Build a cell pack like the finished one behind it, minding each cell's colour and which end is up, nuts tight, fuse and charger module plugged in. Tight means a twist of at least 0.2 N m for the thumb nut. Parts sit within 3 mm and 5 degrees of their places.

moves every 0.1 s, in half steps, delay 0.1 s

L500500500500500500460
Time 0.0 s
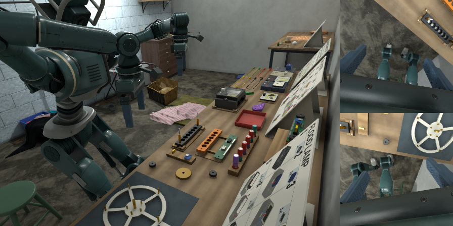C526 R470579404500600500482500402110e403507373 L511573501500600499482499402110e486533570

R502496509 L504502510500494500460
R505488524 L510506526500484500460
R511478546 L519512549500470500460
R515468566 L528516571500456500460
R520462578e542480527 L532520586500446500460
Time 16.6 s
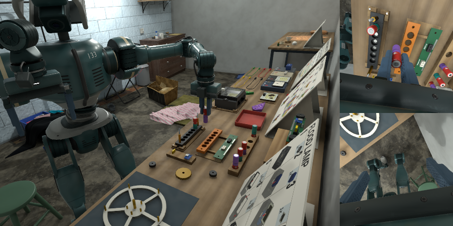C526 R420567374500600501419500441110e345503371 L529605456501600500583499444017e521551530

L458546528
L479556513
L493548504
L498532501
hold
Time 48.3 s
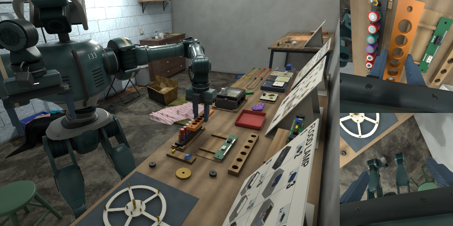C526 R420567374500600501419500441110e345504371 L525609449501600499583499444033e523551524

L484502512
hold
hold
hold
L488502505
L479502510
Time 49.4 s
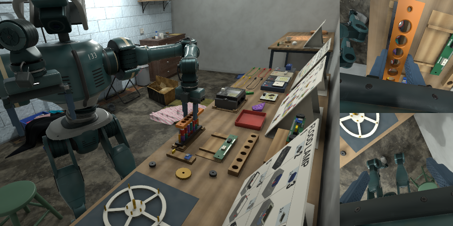C526 R420567374500600501419500441110e345504371 L516610455501600499583499444033e521552530

L496518501
L498522501
L500526500
L500528500
L500526500e503498495
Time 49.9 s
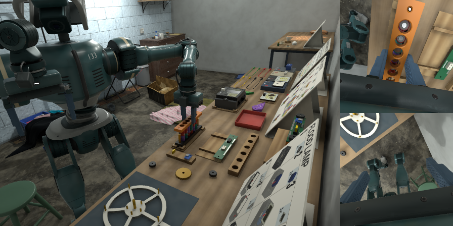C526 R420567374500600501419500441110e345504371 L514615456500600499583499444033e521552531

L500516500e502496496
L500506500
hold
hold
L500504500500500500517
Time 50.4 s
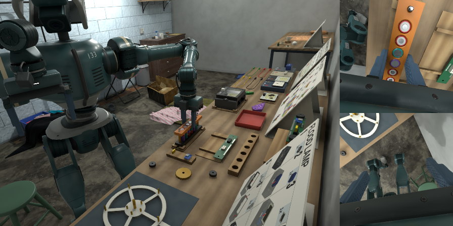C526 R420567374500600501419500441110e345503371 L514618456500600499583499444033e521552530

hold
hold
hold
L500496500
L502480499
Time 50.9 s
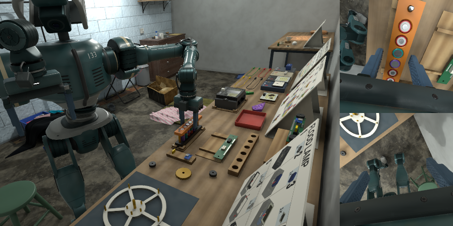C526 R420567374500600501419500441110e345503371 L514619456500600499583499444050e521552530

L507464496
L531462478
L559468459
Re500502500 L579484444e519486446
L586498441
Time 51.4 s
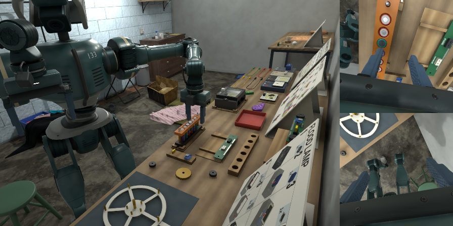C526 R420567374500600501419500441110e345503371 L523611450500600499583499444050e522551527

L591502437
L588508439
L577522446
L562538456
L537554473
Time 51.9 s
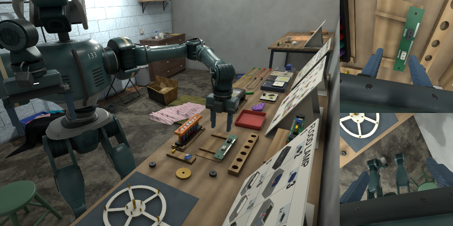C526 R420567374500600501419500441110e345503371 L545614435500600500583500444050e527550509

L516564488
L505560496
L503546500e502508490
L500526500
hold
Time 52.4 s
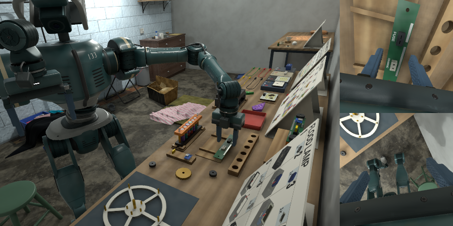C526 R420567374500600501419500441110e345504371 L549628432500600500583500444050e528554502

hold
hold
L500512503
L500520503500500500460
L501516502500498500460
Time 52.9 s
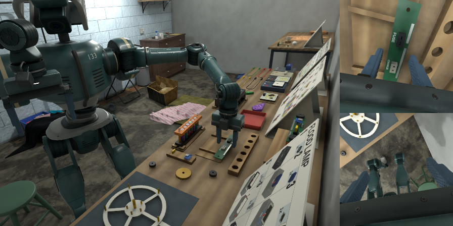C526 R420567374500600501419500441110e345504371 L549630432500600499583499444050e528554502

L500506500500500500460
L500500500500500500462
L500500500
hold
L500498500
L500484500
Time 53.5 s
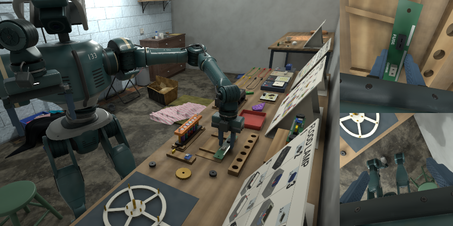C526 R420567374500600501419500441110e345504371 L549631433500600499583499444033e528555502

L500464500
L500440500
L496424501
L484420509
L469430522
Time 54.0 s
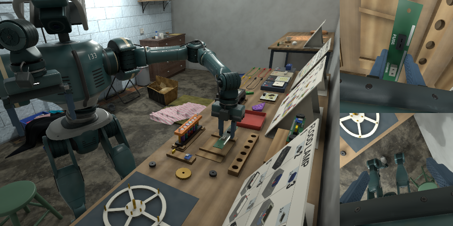C526 R420567374500600501419500441110e345504371 L548617433501600499583499444033e528551504

L451454535
L438478544
L432496546
L432502546501500502500
L432504546
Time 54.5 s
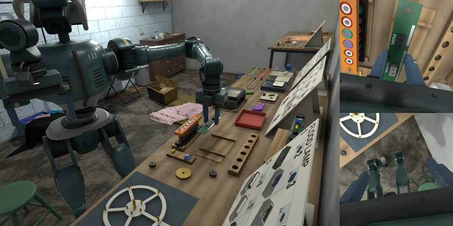C526 R420567374500600501419500441110e345504371 L534609443501600499583499444033e526549517

L436504545
L449504536
L466502525
L482500513
hold
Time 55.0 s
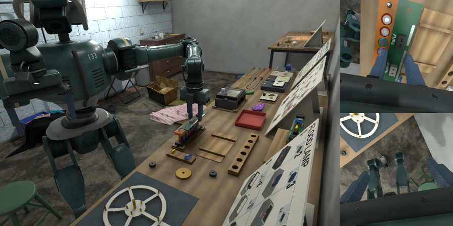C526 R420567374500600501419500441110e345504371 L520610452501600500583499444033e522551527

hold
hold
L489502509
L478502517
L475504520
L478508517
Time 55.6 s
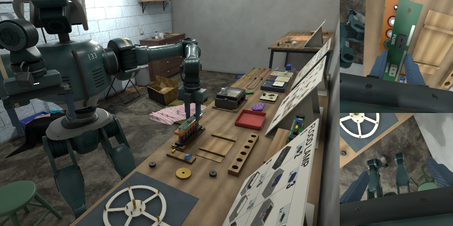C526 R420567374500600501419500441110e345504371 L518610454500600500583500444033e521551529

L488514511
L495518504
L500524500
L500526500
L500516500
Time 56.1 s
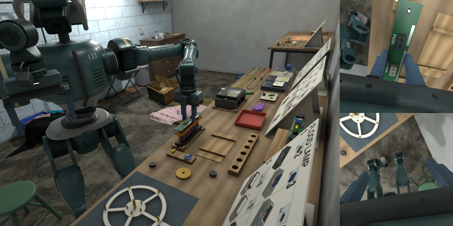C526 R420567374500600501419500441110e345504371 L515614456500600500583500444033e520552531

hold
hold
hold
L500504500500500500517
hold
hold
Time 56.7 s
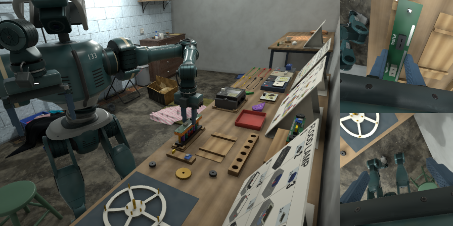C526 R420567374500600501419500441110e345504371 L515616456500600500583499444035e521553531

hold
hold
hold
L500490500500498500496
L502472499500494500500
L504456483500488500500e505484488
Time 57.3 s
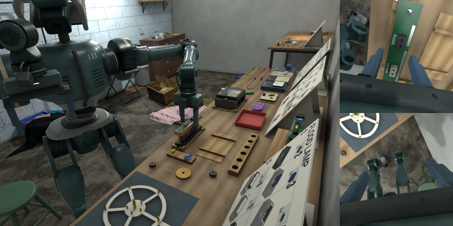C526 R420567374500600501419500441110e345504371 L515616456500600500583500445046e521553531

L510448460500480500500e515476463
L515456432500476500500
L519478409500476500500
L524494397500478500500
L525498395500478500500
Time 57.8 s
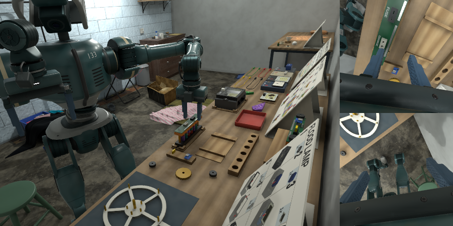C526 R420567374500600501419500441110e345503371 L518605443501600500592499460046e525548518

L525498395500478500500e508484397
L524500394499478498500
L524498394499478498500
L523498395499478498500
L522510404499478498500
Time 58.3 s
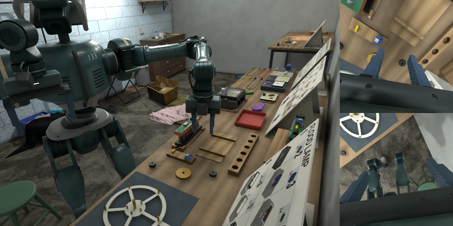C526 R420567374500600501419500441110e345504371 L525605415500600500598500479046e527545490

L520532419499482498500
L517550443499488498500
L511564467
L504570486
L502572496
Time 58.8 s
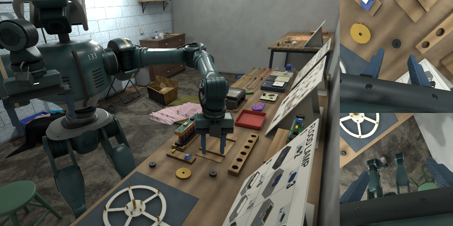C526 R420567374500600501419500441110e345504371 L529614397501600500600499493046e523549471

L503566500
L503552500498500501500
L502534499
hold
hold
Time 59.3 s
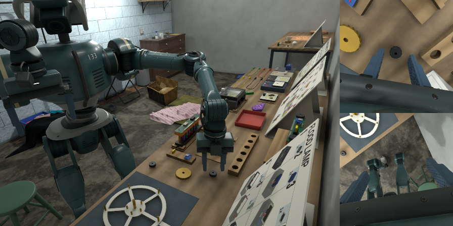C526 R420567374500600501419500441110e345504371 L530629396500600500600500493046e523557469

hold
L498510501
L498520501
L498524501
L498520501
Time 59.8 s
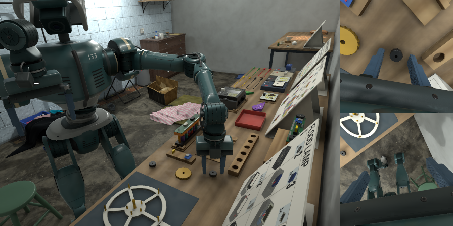C526 R420567374500600501419500441110e345504371 L529632396500600500600500493046e522558469

L500512500
hold
L500500500
L500500500500500500460
L500500500502498499460
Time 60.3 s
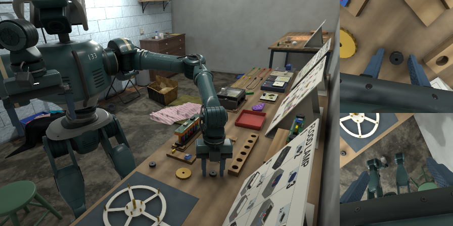C526 R420567374500600501419500441110e345504371 L529634396500600500600500493045e522559469

L500500500502500499460
L500500500500500500500
hold
hold
L500496500e500490500
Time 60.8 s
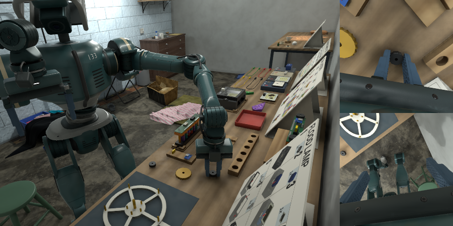C526 R420567374500600501419500441110e345504371 L529634396501600500600499493024e522559468

L500480500
L500460500
L500434500
L500412500
L499402508
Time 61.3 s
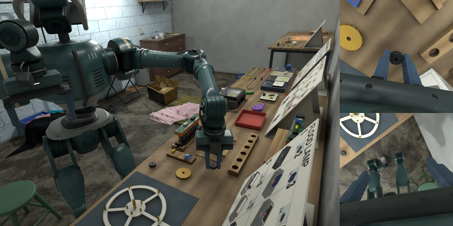C526 R420567374500600501419500441110e345504371 L529623396501600500600499493024e523554469

L500406524500498500500
L499424554500490500500
L496446583500482500500
L496466602501478502500
L494482609501478502500
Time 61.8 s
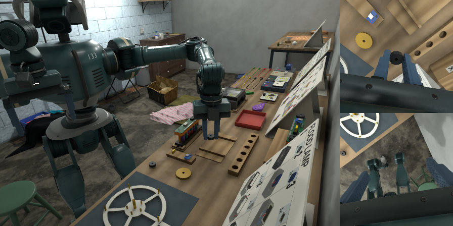C526 R420567374500600501419501441110e345504371 L529603410501600499600499502024e526545482

L493490610501478502500
L493492610501478502500e497500609
L495492613501478502500
L495492616501478502500
L495492613503478500500
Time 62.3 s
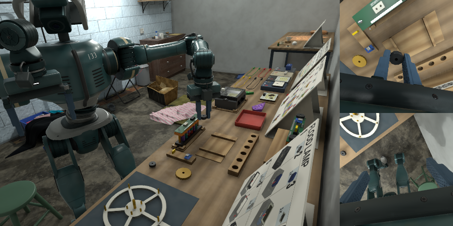C526 R420567374500600501419501441110e345504371 L527600439501600499598499522024e526545512

L494492612503478500500
L495492610501478502500
L497496606501478502500
L499512584501484502500
L499530557502490499500
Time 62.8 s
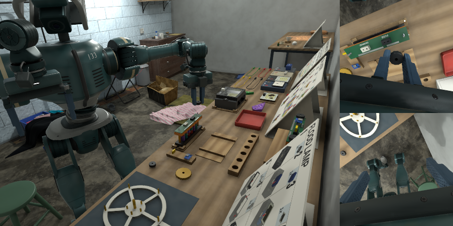C526 R420567374500600501419501441110e345504371 L525598468501600500591499541024e516552540

L501538528502494499500
L501538510
L501524502
hold
hold
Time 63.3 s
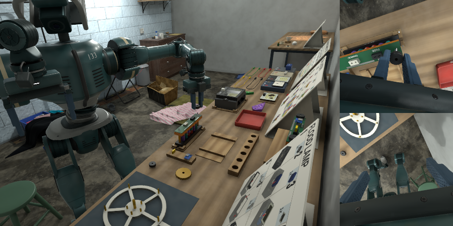C526 R420567374500600501419500441110e345504371 L525606473501600501590499544024e511554547

hold
L500518497498500501500
L502534496
L502534499
L500522500
L500516500
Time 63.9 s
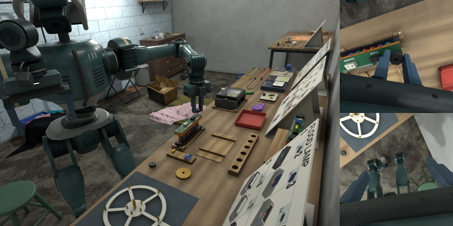C526 R420567374500600501419500441110e345504371 L525611473500600500590500544024e511554546

L500516500
L502510499
hold
hold
L499506498500546500500
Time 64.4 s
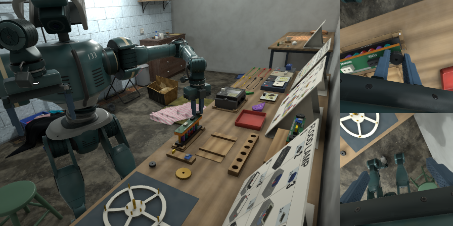C526 R419567374500600501419500441110e345504371 L525614473500600500590500544024e511554546

L500504500500590500500
L500504500500610500500
L500504500500612500500
L500504500500612500500e499504498
L500504500500612500500e502504499
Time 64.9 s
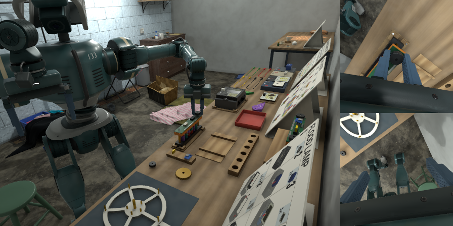C526 R420567374500600501419500441110e345504371 L526614472501600500597499474024e511554546

L499504498500614500500e502502499
L499504498500614500500e500500497
L499504498500612500500e503500497
L499504498501612502500e500500497
L499504498500614500500e502500499
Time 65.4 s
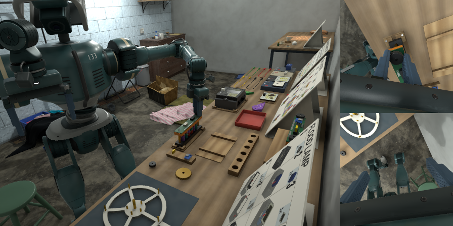C526 R420567374500600501419500441110e345504371 L525614472500600499529499404024e511554546

L499504498500614500500e502500499
L500504500500612500500e502500499
L500504500500612500500e499500498
L500504500500612500500e500500500
L500504500500606500500e502500499
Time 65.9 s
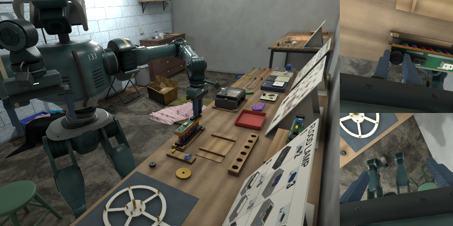C526 R420567374500600501419500441110e345504371 L525614472500600500433499425024e511554546

L500504500500568500500e500500500
Le500500500
L500504500500506500500
hold
hold
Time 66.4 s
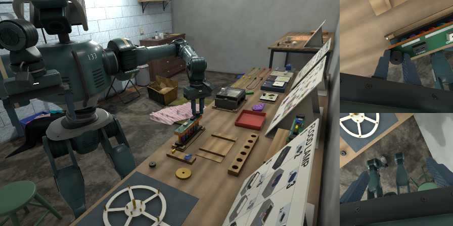C526 R420567374500600501419500441110e345504371 L525614472499600500406499467024e511554546

L500504500500500500515
L500504500500500500510
hold
hold
L498498501500492500500
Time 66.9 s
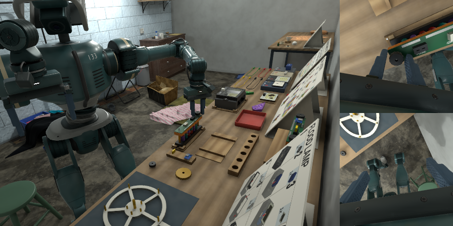C526 R420567374500600501419500441110e345504371 L525614472499600500406499467034e511554546

L500498500500450500500
L500500500500404500500
L500500500500382500500
L500500500500378500500
L500500500500378500500
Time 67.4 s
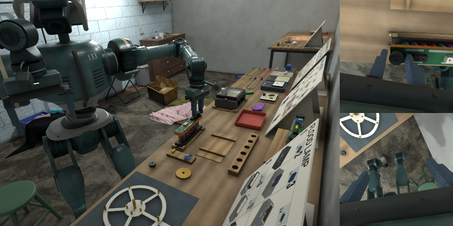C526 R420567374500600501419500441110e345504371 L525614472500600500439500421034e511554546

L500500500500376500500
Re500498500 L500500500500378500500e500506500
L500500500500378500500
L502498499500378500500
L498500501500376500500
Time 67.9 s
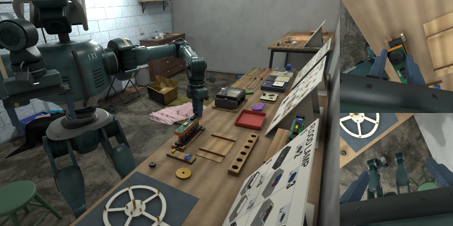C526 R420567374500600501419500441110e345504371 L526614472500600500545499410034e511554546

L500500500500376500500
L500500500500378500500
L500500500500378500500
L500500500500378500500
Re500498500 L500500500500376500500e498506501
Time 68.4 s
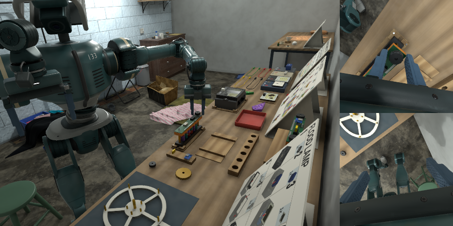C526 R420567374500600501419500441110e345504371 L526614472500600500600500502034e511554546

L500500500500376500500
L500498500499378498500
L498500501500378500500
L500500500500378500500
L500500500500378500500
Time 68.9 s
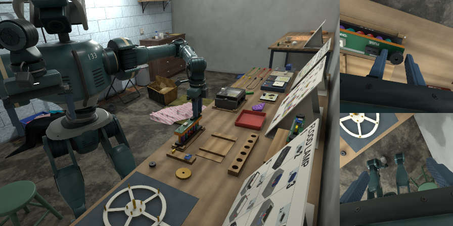C526 R420567374500600501419500441110e345504371 L525614473500600500542500591034e511554546

L500500500500378500500
L500500500500378500500
Re500498500 L500500500500376500500e502506499
L500498500500376500500
L500498500500378500500
